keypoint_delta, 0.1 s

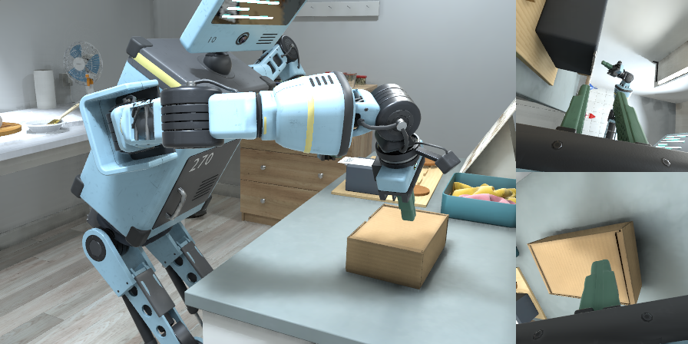R 267 308 852, 29 90 32, -46 42 -78, 0. L 245 345 1519, 22 0 -98, 1 -100 0, 30. Base. Camera 447, 0 27 96, 100 -1 0

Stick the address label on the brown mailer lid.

R500500500502498504498502497 L501503496499501500499501500 B500500500
